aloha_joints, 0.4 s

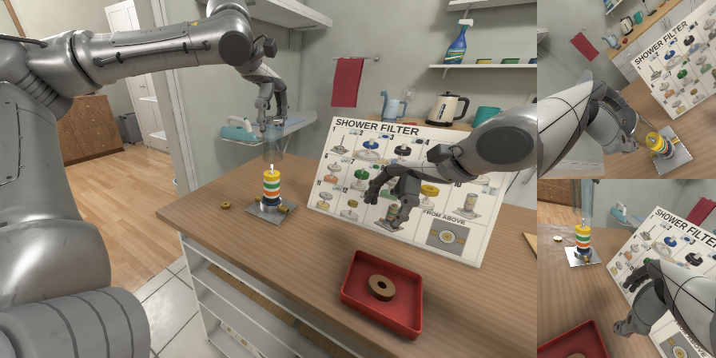R joints 84 40 -50 91 -95 72 -147, 581 67 1004, -16 20 -97, 76 64 1, 68, tips 12 9 134, 26 92 136, 7 93 136, -11 43 71. L joints 134 93 -104 117 96 -71 49, 579 362 1154, 3 0 -100, -100 0 -3, 50, tips 13 -15 134, 26 -82 135, 6 -81 136, -11 -46 60. Torso joints 555. Head 35 28. Camera 129 54 1281, 72 51 -47, 58 -81 0
[2.337, 1.628, -1.820, 2.040, 1.682, -1.246, 0.864, 0.49, 0.013, -0.015, 0.134, 0.026, -0.082, 0.135, 0.006, -0.081, 0.136, -0.011, -0.046, 0.060, 1.473, 0.693, -0.878, 1.590, -1.652, 1.261, -2.562, 0.65, 0.012, 0.009, 0.134, 0.026, 0.092, 0.136, 0.007, 0.093, 0.136, -0.011, 0.043, 0.071, 0.555, 0.619, 0.487]

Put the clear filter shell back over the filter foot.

[2.312, 1.639, -1.826, 2.065, 1.656, -1.222, 0.878, 0.34, 0.012, -0.032, 0.132, 0.025, -0.073, 0.134, 0.006, -0.073, 0.134, -0.011, -0.045, 0.060, 1.473, 0.693, -0.878, 1.590, -1.652, 1.261, -2.562, 0.65, 0.011, 0.009, 0.134, 0.026, 0.093, 0.136, 0.007, 0.092, 0.136, -0.011, 0.044, 0.071, 0.555, 0.616, 0.487]
